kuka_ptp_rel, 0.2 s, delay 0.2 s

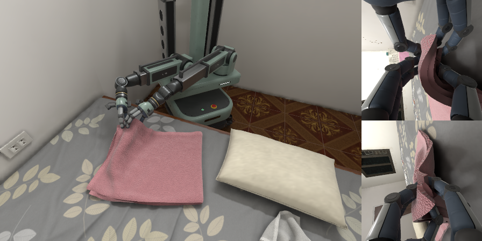R joints 70 96 23 62 -62 109, 419 -638 111, 90 -21 -37, -36 9 -93, 9, tips 0 -6 146, 12 10 148, -12 30 146. L joints -61 94 220 23 -22 -24, 436 -611 126, 33 -90 -29, -10 27 -96, 20, tips 0 32 145, 12 -4 146, -12 -5 146. Torso joints 83. Camera 1068 -612 775, -63 28 -73, 39 92 1

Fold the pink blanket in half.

R: GRIP(0.0)
L: PTP_REL {A1 -0.06, A2 0.02, A3 -0.7, A4 -0.14, A5 0.01, A6 0.15}
L: GRIP(97.8)
L: SET_thumb({thumb_x 0.0, thumb_y 5.2, thumb_z 0.1})
